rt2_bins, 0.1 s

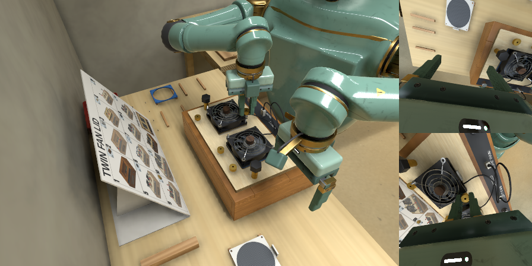R 390 -24 171, 1 1 -100, -80 60 0, 17. L 515 208 200, 0 0 -100, -33 -94 0, 107. Base. Camera 843 323 660, -44 -55 -71, -74 67 -6

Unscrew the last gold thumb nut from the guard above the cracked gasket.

0 128 128 128 128 128 128 255 128 128 128 128 128 128 6 128 128 128
